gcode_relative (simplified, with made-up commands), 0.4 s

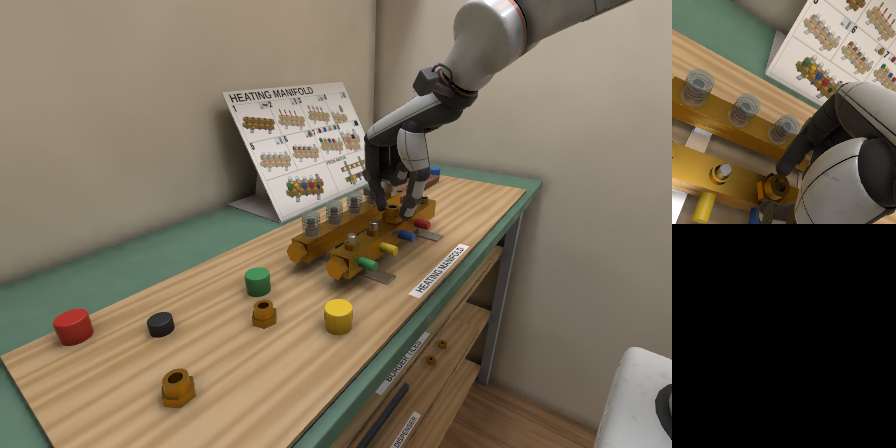R 536 8 97, -1 -1 -100, 99 -13 -1, 16, tips 22 40 177, 22 94 178, 9 61 105, -14 57 94, -30 55 84. Base. Camera 209 499 321, 63 -66 -41, -73 -68 -2

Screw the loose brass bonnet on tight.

G91 G1 X0.4 Y-0.6 Z0.2 A-0.3 B0.0 C17.3 S15.7
